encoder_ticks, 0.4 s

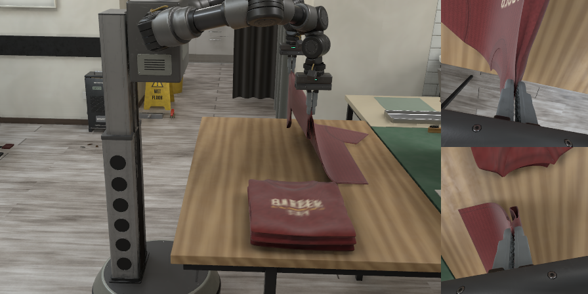R joints 110 32 -117 92 -73 16 59, 567 -287 253, 1 0 -100, -100 1 -1, 3. L joints 111 36 -120 88 -73 17 -131, 576 340 253, 0 0 -100, -100 1 0, 5. Torso joints 826. Base. Camera 295 -1817 695, -1 94 -35, 100 2 2
3298,2416,717,3098,1215,2227,2719,3,3308,2461,683,3045,1216,2245,555,5,826,0,0,2048

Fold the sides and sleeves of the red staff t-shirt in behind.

3327,2388,682,3045,1226,2271,2691,0,3335,2426,644,2990,1228,2290,530,0,824,0,0,2048
